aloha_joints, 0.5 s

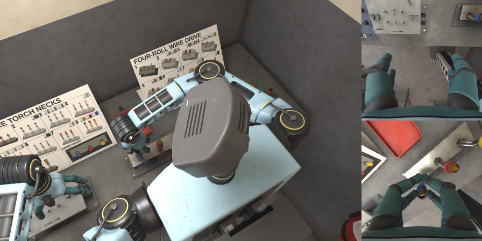R joints 85 -9 -99 85 -102 88 44, 371 111 152, 14 -11 -98, -63 -78 0, 0, tips 18 -6 131, 19 5 131, -19 15 130, -19 -15 130. L joints 63 125 -43 142 -62 93 -66, 244 375 333, 0 0 -100, 0 -100 0, 112, tips 19 66 131, 19 -66 131, -19 -66 131, -19 66 131. Torso joints 781. Base. Camera -88 165 1079, 45 -23 -86, -49 -87 -2
[1.097, 2.173, -0.746, 2.471, -1.077, 1.616, -1.152, 1.00, 0.019, 0.066, 0.131, 0.019, -0.066, 0.131, -0.019, -0.066, 0.131, -0.019, 0.066, 0.131, 1.487, -0.150, -1.730, 1.489, -1.772, 1.540, 0.767, 0.00, 0.018, -0.006, 0.131, 0.019, 0.005, 0.131, -0.019, 0.015, 0.130, -0.019, -0.015, 0.130, 0.781, 0.000, 0.000, 0.000]

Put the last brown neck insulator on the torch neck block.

[1.097, 2.173, -0.746, 2.471, -1.077, 1.616, -1.152, 1.00, 0.019, 0.066, 0.131, 0.019, -0.066, 0.131, -0.019, -0.066, 0.131, -0.019, 0.066, 0.131, 1.480, -0.151, -1.738, 1.477, -1.778, 1.531, 0.759, 0.00, 0.018, 0.007, 0.124, 0.019, -0.017, 0.119, -0.019, -0.002, 0.122, -0.019, 0.003, 0.122, 0.781, 0.000, 0.000, 0.000]
